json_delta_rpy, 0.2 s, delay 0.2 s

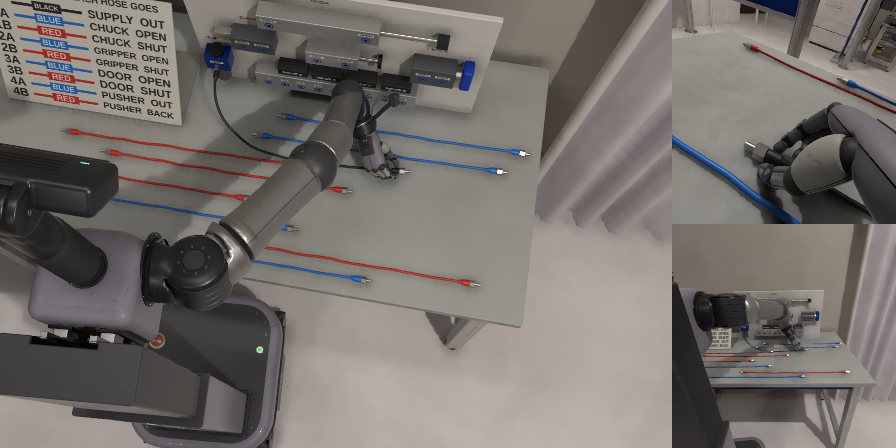R 428 -475 792, -3 -58 -82, -100 -1 5, 7, tips 14 25 105, 13 55 105, 5 36 62, -8 34 56. Base. Camera -178 -425 2281, 30 4 -95, 9 -100 -2

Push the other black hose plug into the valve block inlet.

{"arm": {"grip": 0.00, "thumb": {"thumb_x": -0.5, "thumb_y": 2.6, "thumb_z": -0.7}, "index": {"index_x": 0.2, "index_y": -1.5, "index_z": 0.1}}}
